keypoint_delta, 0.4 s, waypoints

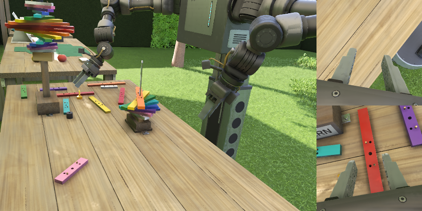R -361 366 1166, -60 74 -30, -45 0 89, 42. L 178 293 733, -34 91 25, 60 0 80, 42. Base. Camera 427, 3 36 93, 100 -9 0

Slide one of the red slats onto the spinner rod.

R499542499 L500500500 B500500500
